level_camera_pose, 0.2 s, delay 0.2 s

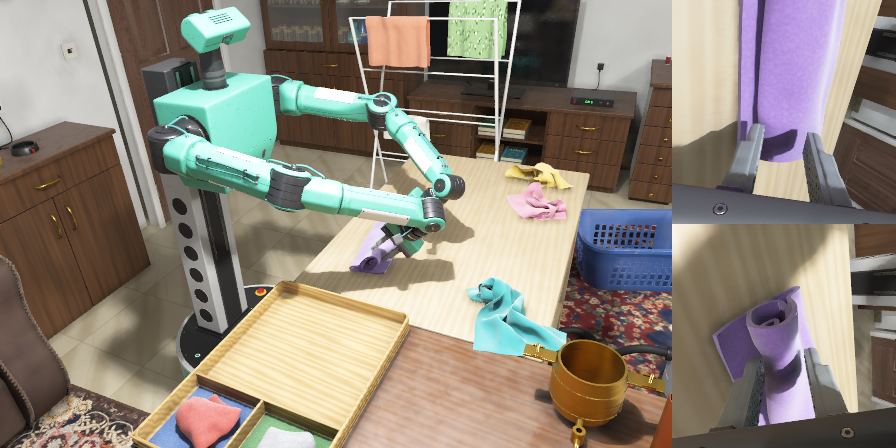R 70 833 1253, -62 72 33, -64 -70 33, 33. L 147 838 1413, -61 72 32, -64 -69 33, 33. Base. Camera 1668, -3 51 86, 100 7 0
R518708563438572533436430533033 L537710603439572532436431533033 B500500500

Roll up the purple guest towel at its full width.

R518700563456586524423450540039 L537701604456587524423450540039
